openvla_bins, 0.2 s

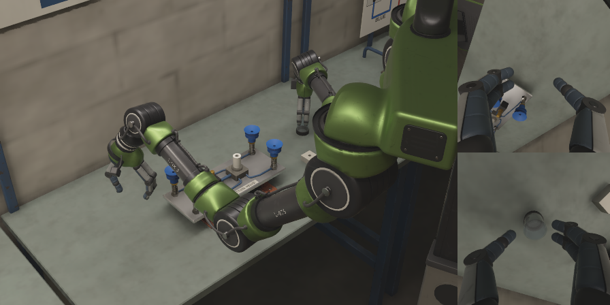R 251 -124 2191, 1 83 55, -14 55 -83, 58, tips 0 -38 146, 12 37 147, -12 37 147. L -246 95 1677, 8 81 58, -95 -11 29, 64, tips 0 41 145, 12 -40 146, -12 -40 146. Base. Camera 1284, -2 -80 -60

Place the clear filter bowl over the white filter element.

128 133 131 128 128 128 94 128 134 128 128 122 128 128 122 128 128 128 128 128 128 128 130 128 128 128 128 128 128 128 128 128 128 128 128
